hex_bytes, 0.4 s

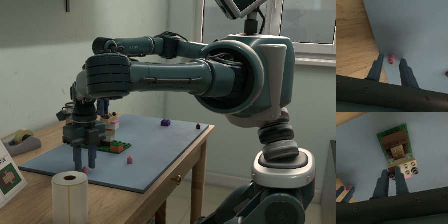R -203 306 1252, -3 100 1, 43 0 90, 15. L -218 410 1030, 0 100 1, 70 0 71, 34. Base. Camera 449, 1 23 97, 100 -4 0

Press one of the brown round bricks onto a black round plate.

7FC80281A800800800FFF800800800800800800B11800800800
